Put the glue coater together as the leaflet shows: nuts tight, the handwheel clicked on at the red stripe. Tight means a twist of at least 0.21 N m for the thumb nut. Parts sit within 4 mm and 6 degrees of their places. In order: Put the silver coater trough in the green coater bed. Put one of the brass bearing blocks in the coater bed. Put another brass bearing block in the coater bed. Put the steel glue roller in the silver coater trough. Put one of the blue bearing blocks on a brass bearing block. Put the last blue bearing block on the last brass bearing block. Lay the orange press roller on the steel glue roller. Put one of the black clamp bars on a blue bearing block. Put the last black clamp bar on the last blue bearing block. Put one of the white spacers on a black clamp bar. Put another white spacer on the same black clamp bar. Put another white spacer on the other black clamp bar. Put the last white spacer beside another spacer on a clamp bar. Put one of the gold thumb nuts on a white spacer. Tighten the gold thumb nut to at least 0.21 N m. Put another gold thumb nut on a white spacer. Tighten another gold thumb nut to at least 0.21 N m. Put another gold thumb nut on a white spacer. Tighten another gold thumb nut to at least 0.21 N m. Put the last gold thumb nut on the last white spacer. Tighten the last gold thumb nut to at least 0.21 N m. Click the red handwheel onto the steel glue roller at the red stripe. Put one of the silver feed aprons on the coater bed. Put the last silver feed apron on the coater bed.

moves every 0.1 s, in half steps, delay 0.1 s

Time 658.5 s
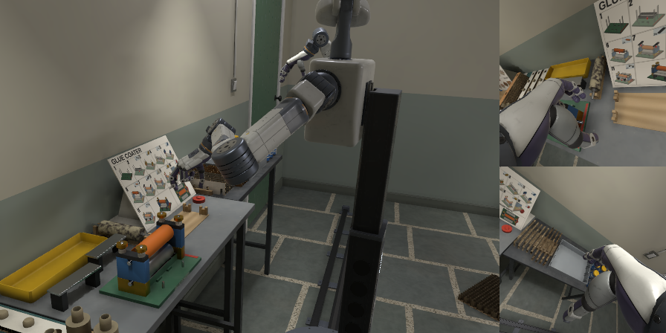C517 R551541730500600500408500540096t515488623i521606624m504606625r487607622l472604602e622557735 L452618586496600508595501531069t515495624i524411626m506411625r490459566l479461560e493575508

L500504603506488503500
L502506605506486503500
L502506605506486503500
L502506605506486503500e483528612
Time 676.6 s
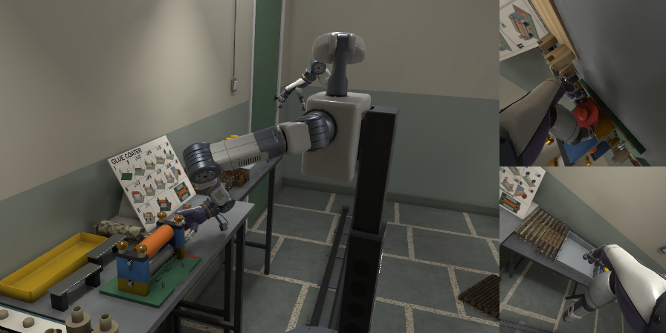C517 R551571730500600500408500540096t515488623i521606624m504606625r487607622l472604602e622587735 L446658558476525406593477470042t515482624i524425625m507424625r490457555l479458551e469583536

L499500496e497494503
L497500494
L497500491t501478495
L497500491
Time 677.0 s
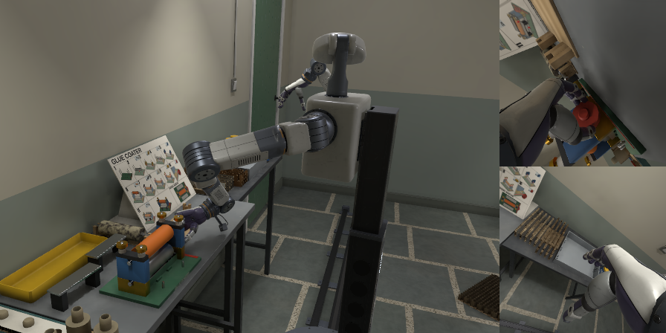C517 R551571731500600500408500540096t515488623i521606624m504606625r487607622l472604602e622587735 L446658557476525406593477470042t516482624i524425625m507424625r490457555l479458551e469582536

L499500493
L500500500t501477494i498511498m499511497
hold
Lt501477495
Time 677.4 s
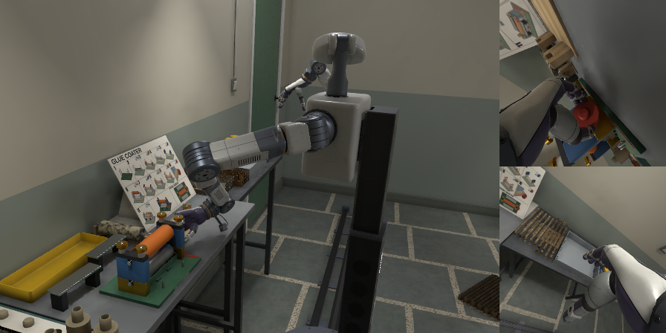C517 R551571730500600500408500540096t515488623i521606624m504606625r487607622l472604602e622587735 L446658557476525406593477470042t516482624i524424625m506424625r490457555l479458551e469583536

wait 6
L501498501
hold
hold
L501498504
hold
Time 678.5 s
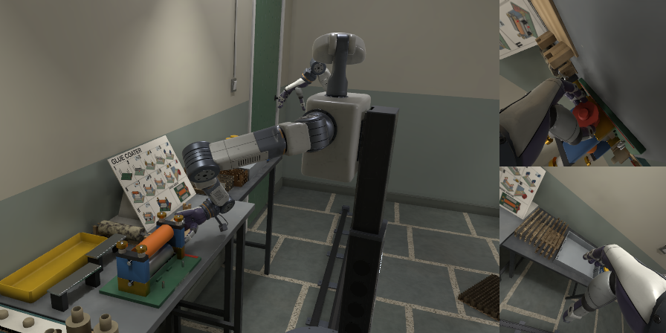C517 R551571730500600500408500540096t515488623i521606624m504606625r487607622l472604602e622587735 L446658557476525406593477470042t516482624i524424625m506424625r490457555l479458551e469583536

L501498504
L501498504t500476494m500511497
hold
hold
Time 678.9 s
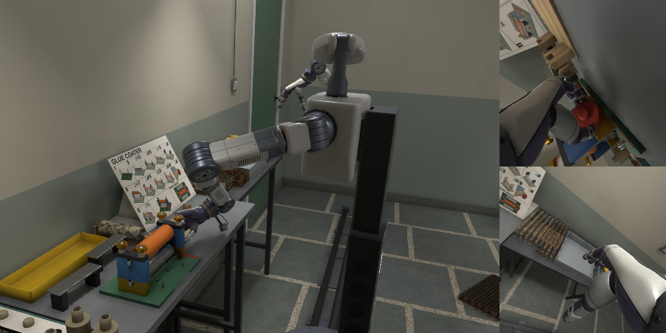C517 R551571730500600500408500540096t515488623i521606624m504606625r487607622l472604602e622587735 L446658557476525406593477470042t516481624i524424625m506424625r490457555l479458551e469583536

hold
L501500504
hold
L501500504
L503502506t500477495
hold
L503500509500500500500
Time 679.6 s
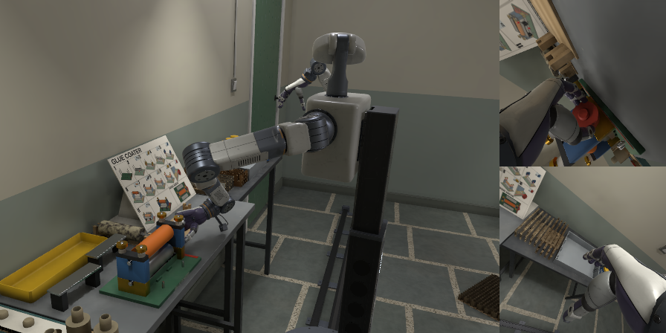C517 R551571730500600500408500540096t515488623i521606624m504606625r487607622l472604602e622587735 L446658558476525406593477470042t514481624i523424625m506424625r490457555l479458551e469583537

L500500500
L500500500
hold
hold
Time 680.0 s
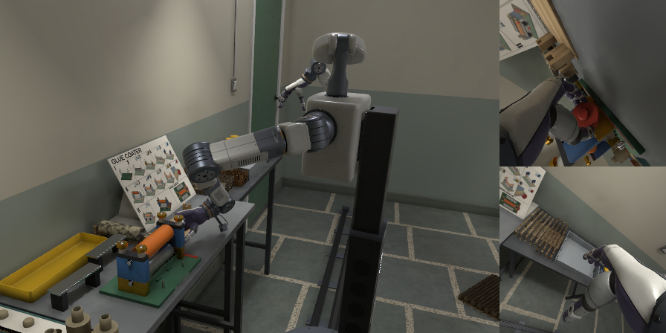C517 R551571730500600500408500540096t515488623i521606624m504606625r487607622l472604602e622587735 L446659558476525406593477470042t514482624i524425625m506424625r490457555l479458551e469583537

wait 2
Lt501487498i499506499m500506499
Lt500499500i500501500m500501500
Lt500502500i500498500m500498500
Lt500504500i500496500m500496500
Lt500509500i500491500m500491500r500501502l500501502
Lt500514500i500486500m500486500r500501505l500501504
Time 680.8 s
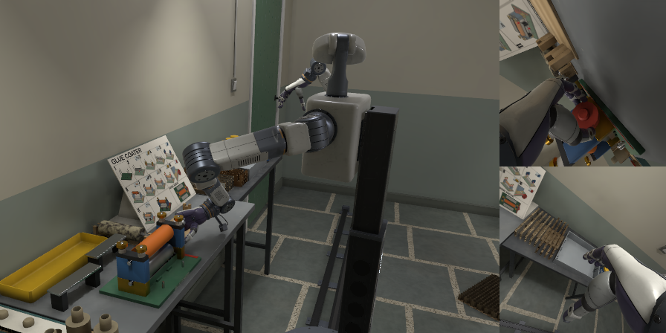C517 R551571730500600500408500540096t515488623i521606624m504606625r487607622l472604602e622587735 L446658558476525406593477470052t514487625i524419625m506419625r490457556l479459551e469583537

Lt501510500i500491500m500491500r500502508l500502505
Lr500502506l500502505
Lt501500500r500501505l500501504
Ll500500503
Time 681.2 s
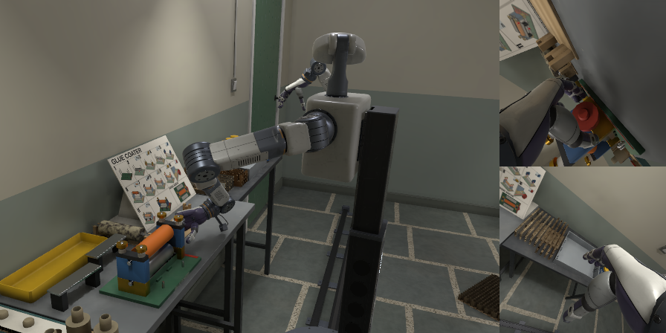C517 R551571730500600500408500540096t515488623i521606624m504606625r487607622l472604602e622587735 L446659558476525406593477470071t515497625i524410625m506410625r490460564l479461557e469583537

Ll500500502
Lr500500501
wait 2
L501496501
L503486503503500500500
L504474507504500499500
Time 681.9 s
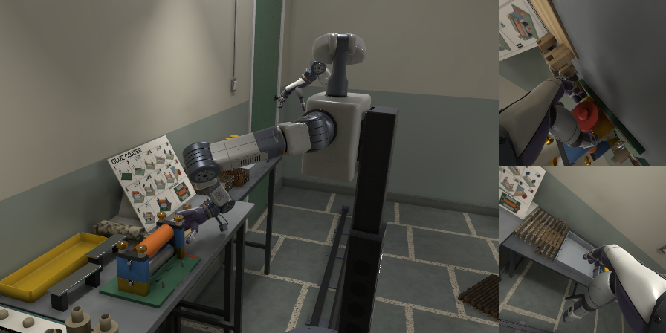C517 R551571730500600500408500540096t515488623i521606624m504606625r487607622l472604602e622587735 L446658558476525406593477470071t515496625i524410625m506410625r490460566l479461559e469583536

L504464510506498497500
L506460511506498497500
L506460509507498499500
L506470506
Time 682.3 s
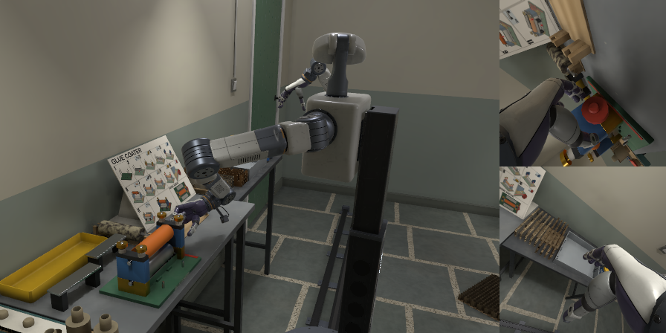C517 R551571730500600500408500540096t515488623i521606624m504606625r487607622l472604602e622587735 L447651560477530407593477470071t515496625i524410625m506410625r490460566l479461559e468578533

L503486503503500500500
hold
L500500500
hold
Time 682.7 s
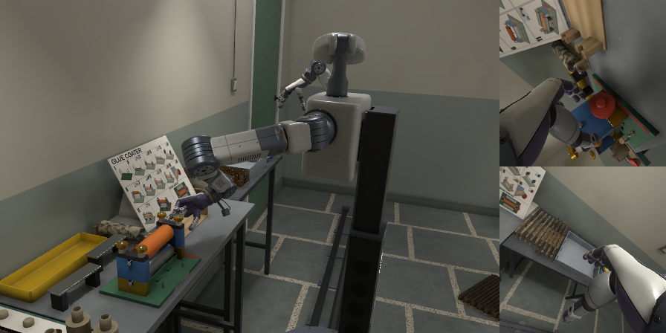C517 R551571730500600500408500540096t515488623i521606624m504606625r487607622l472604602e622587735 L448648560477532408593478470071t515496625i524410625m506410625r490460566l479461559e468577532

L496496501501500499500
L486486505508500500500
L474476511516498502500
L467468515520498500500e502468482
L460462517524498499500
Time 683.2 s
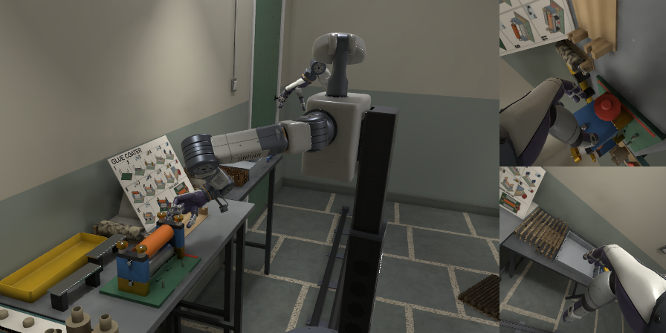C517 R551571730500600500408500540096t515488623i521606624m504606625r487607622l472604602e622587735 L444645562478538410593480469071t515496625i524410625m506410625r490460566l479461559e469573529

L453458518528498500500
L447460515530498502500
L445462509533500502500
L445468501533498499500
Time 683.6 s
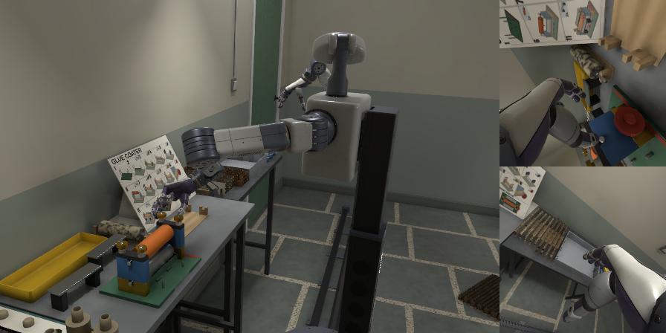C517 R551571730500600500408500540096t515488623i521606624m504606625r487607622l472604602e622587735 L434637566479556420593487467071t515496625i524410625m506410625r490460566l479461559e471567522

L446472491531498498500
L446478485531498495500
L446484480531498492500e523484455
L445486475531498492500e526486458
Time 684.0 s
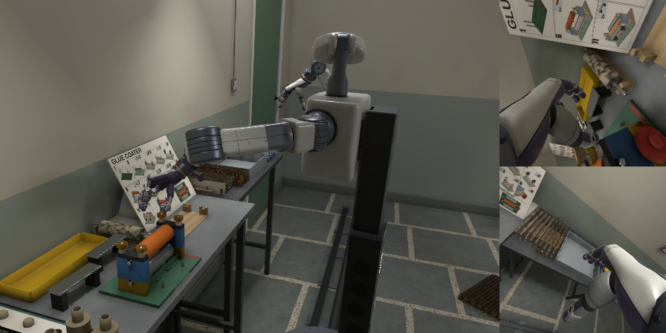C517 R551571730500600500408500540096t515488623i521606624m504606625r487607622l472604602e622587735 L423632565483573434594492466071t515496625i524410625m506410625r490460566l479461559e476564512

L445490473531498492500e526492461
L444494468531498492500
L445496467531498492500
L447500465531498492500
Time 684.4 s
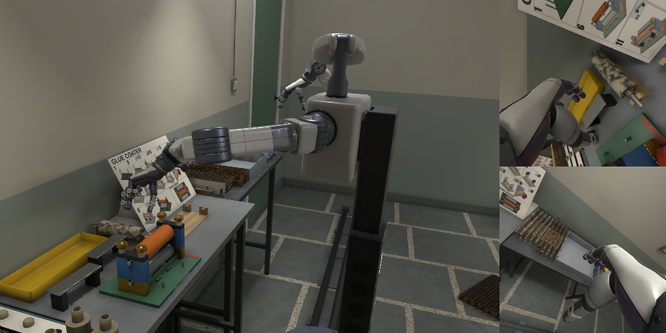C517 R551571730500600500408500540096t515488623i521606624m504606625r487607622l472604602e622587735 L411631559489587452594493466071t515496625i524410625m506410625r490460566l479461559e481563504

L449504465530496490500
L451510467530496490500
L452516466531498492500
L455524463530496493500
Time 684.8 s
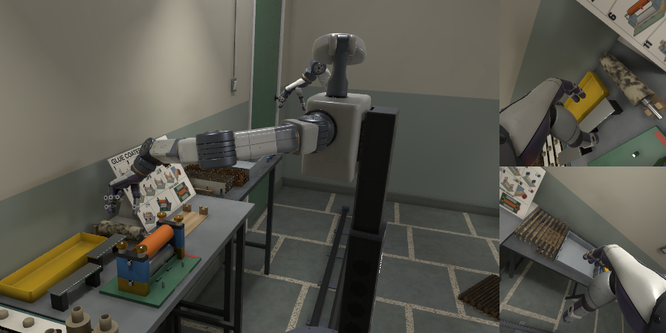C517 R551571730500600500408500540096t515488623i521606624m504606625r487607622l472604602e622587735 L401633553497596472594494467071t515496625i524410625m506410625r490460566l479461559e483564501

L461534457526494492500
L465538459524494490500
L472540466520496492500e493512510
L480536474514496495500
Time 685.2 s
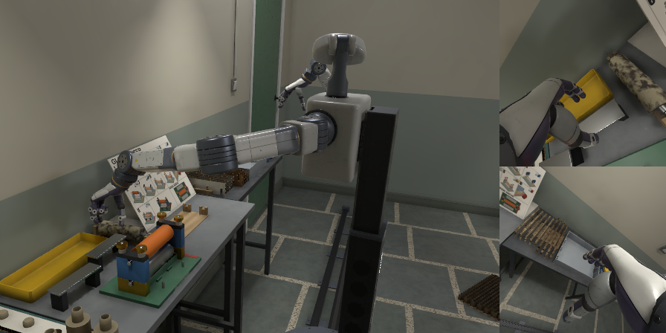C517 R551571730500600500408500540096t515488623i521606624m504606625r487607622l472604602e622587735 L393640545504599491595493469071t515496625i524410625m506410625r490460566l479461559e483567502

L486528480510496496500
L493518484506498497500
hold
hold
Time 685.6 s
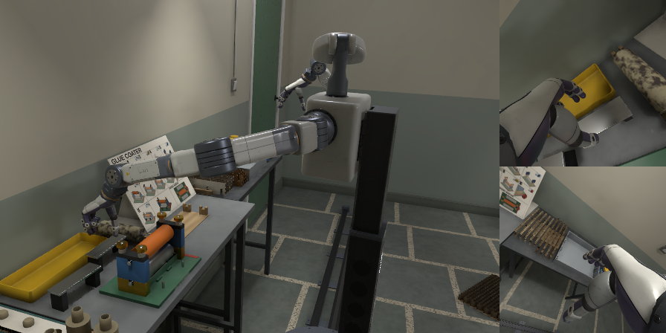C517 R551571730500600500408500540096t515488623i521606624m504606625r487607622l472604602e622587735 L391645542507600497595492470071t515496625i524410625m506410625r490460566l479461559e482569504

hold
Lt499506500i497513500m498511500
Li498512501m498510501
Li499511500m498510501
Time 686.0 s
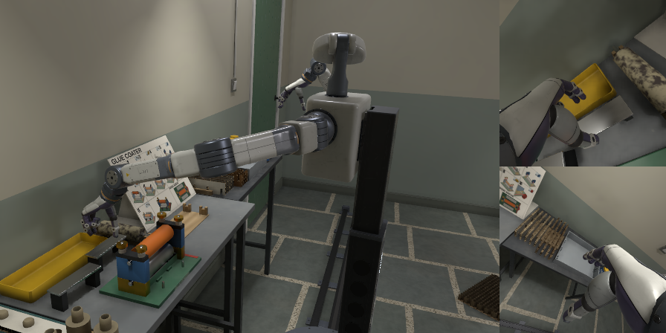C517 R551571730500600500408500540096t515488623i521606624m504606625r487607622l472604602e622587735 L391645542507600497595493470066t515501625i521420626m504418626r490460566l479461559e482569503

Li500511500m499509501
Li499510499m500510499
Lm500510499
hold
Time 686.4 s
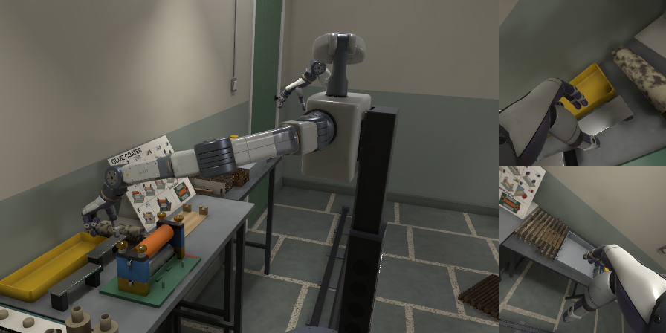C517 R551571730500600500408500540096t515488623i521606624m504606625r487607622l472604602e622587735 L391645542507600497595493470056t514502625i521432625m504430626r490460566l479461559e482569503

Li500501500
hold
hold
L500506500
L497514500503500500500
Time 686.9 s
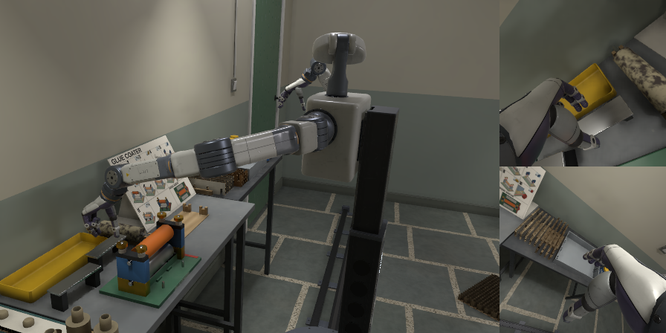C517 R551571730500600500408500540096t515488623i521606624m504606625r487607622l472604602e622587735 L391645542507600497595493470054t514502625i521432625m504433625r490460566l479461559e482569504

L497520500
L497522500
L500522503500500503500
L501522501
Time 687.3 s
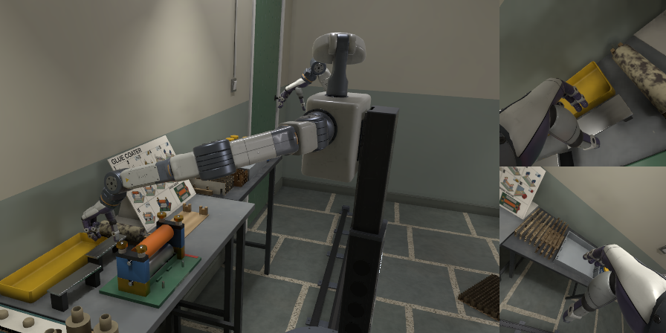C517 R551571730500600500408500540096t515488623i521606624m504606625r487607622l472604602e622587735 L390649542506600498595494470054t514502625i521432625m504433625r490460566l479461559e481571505

L501522499
L499518499
L497514500
L500512500
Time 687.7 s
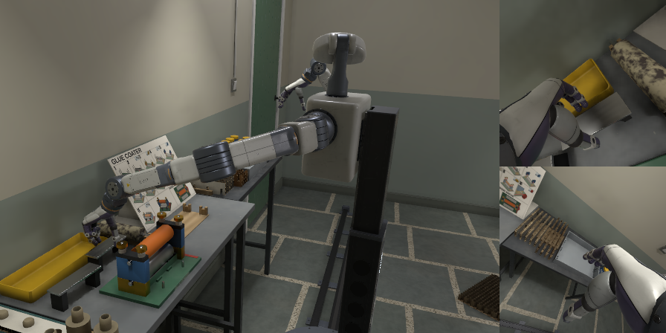C517 R551571730500600500408500540096t515488623i521606624m504606625r487607622l472604602e622587735 L390653542506600498595494470054t514502625i521432625m504433625r490460566l479461559e481573506

hold
hold
hold
L500498500503500503500
L500498500503500506500
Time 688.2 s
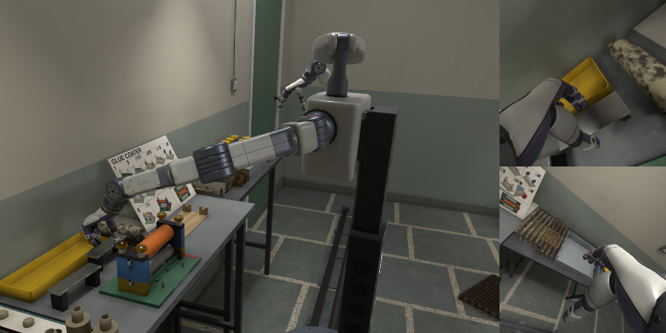C517 R551571730500600500408500540096t515488623i521606624m504606625r487607622l472604602e622587735 L390654542506600498595494470054t514502625i521432625m504433625r490460566l479461559e481573505

hold
hold
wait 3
L500502497
hold
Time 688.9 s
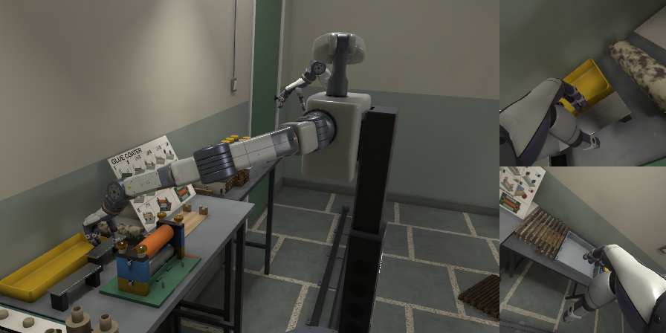C517 R551571730500600500408500540096t515488623i521606624m504606625r487607622l472604602e622587735 L390654542503600499595497470054t514502625i521432625m504433625r490460566l479461559e482573505

hold
hold
Lt502486500i501506501m500508501
Lt503480500i501513496m501513495
Li500514496m501513495
